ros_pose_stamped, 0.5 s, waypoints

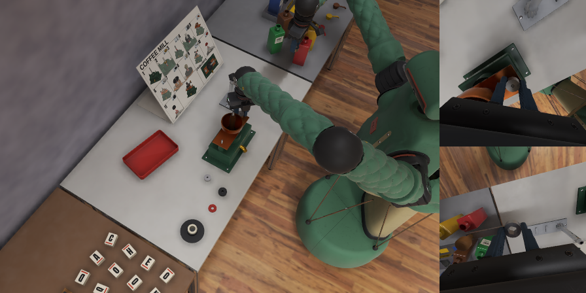R 509 -303 242, 0 0 -100, 38 93 0, 34. L 687 2 143, 0 0 -100, -92 -39 0, 26. Camera 691 897 1384, 4 -51 -86, -99 -15 4
right_pose: {position: {x: 0.5088, y: -0.3034, z: 0.2415}, orientation: {x: -0.191, y: -0.982, z: -0.001, w: 0.001}}
right_gripper: {position: 0.0336}
left_pose: {position: {x: 0.6870, y: 0.0022, z: 0.1427}, orientation: {x: 0.834, y: -0.552, z: 0.000, w: 0.000}}
left_gripper: {position: 0.0261}

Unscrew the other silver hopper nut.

right_pose: {position: {x: 0.5087, y: -0.3031, z: 0.2420}, orientation: {x: -0.191, y: -0.982, z: 0.000, w: 0.001}}
right_gripper: {position: 0.0004}
left_pose: {position: {x: 0.6869, y: 0.0020, z: 0.1422}, orientation: {x: 0.834, y: -0.552, z: -0.001, w: 0.000}}
left_gripper: {position: 0.0411}
